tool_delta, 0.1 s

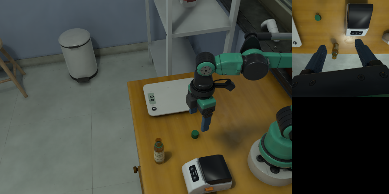R 105 557 467, 0 100 0, 34 0 -94, 55. Camera 770, -4 71 70, 100 6 0

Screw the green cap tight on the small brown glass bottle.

R516469547500500468489
